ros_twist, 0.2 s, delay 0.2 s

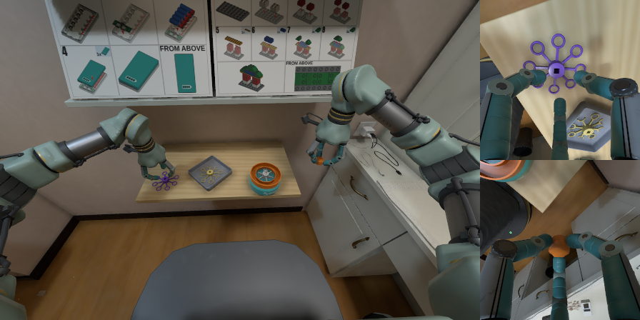R 488 -296 160, -1 -1 -100, 22 -98 0, 23, tips 0 -20 145, 16 9 145, -18 9 145. L 545 282 57, 13 0 -99, 96 23 13, 41, tips 0 29 146, 25 -14 147, -25 -14 146. Base. Head -3 44. Camera 108 -4 538, 71 -4 -70, -5 -100 0

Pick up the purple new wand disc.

right_twist: {linear: {x: 0.000, y: 0.000, z: 0.000}, angular: {x: 0.00, y: 0.00, z: 0.00}}
right_gripper: {position: 0.008}
right_thumb: {thumb_x: -0.005, thumb_y: 0.004, thumb_z: -0.002}
right_index: {index_x: 0.000, index_y: 0.005, index_z: 0.007}
right_middle: {middle_x: 0.000, middle_y: 0.000, middle_z: 0.000}
left_twist: {linear: {x: 0.000, y: 0.004, z: -0.003}, angular: {x: 0.02, y: 0.01, z: 0.00}}
left_gripper: {position: 0.041}
left_thumb: {thumb_x: 0.000, thumb_y: 0.000, thumb_z: 0.000}
left_index: {index_x: 0.000, index_y: 0.000, index_z: 0.000}
left_middle: {middle_x: 0.000, middle_y: 0.000, middle_z: 0.000}
cmd_vel: {linear: {x: 0.000, y: 0.000}, angular: {z: 0.00}}
head: {pan: 0.00, tilt: 0.00}
